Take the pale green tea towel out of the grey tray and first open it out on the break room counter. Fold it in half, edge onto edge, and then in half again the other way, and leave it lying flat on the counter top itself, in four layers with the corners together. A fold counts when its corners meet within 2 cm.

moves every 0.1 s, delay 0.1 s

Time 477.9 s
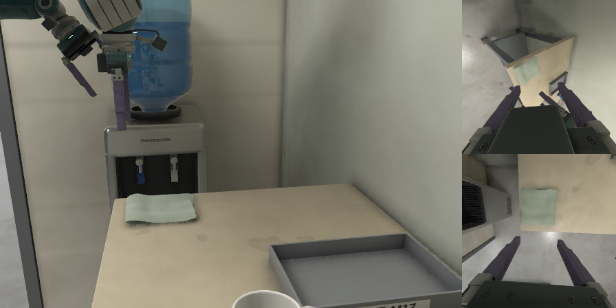C518 R445556470500600500511500401078e456495415 L427540511561572467578439511080e335490527

done
